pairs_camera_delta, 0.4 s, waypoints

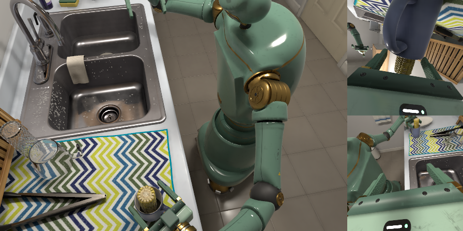R -93 -372 889, 23 97 -5, -96 22 -18, 110. L -71 223 670, -68 -52 52, -73 56 -40, 90. Camera 976, 0 -58 -82

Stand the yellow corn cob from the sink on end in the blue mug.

R: position x=+0 y=+0 z=+0 rotation rx=+0.0 ry=-0.1 rz=+0.0 | L: position x=+50 y=+21 z=-59 rotation rx=+0.1 ry=+0.0 rz=+0.0
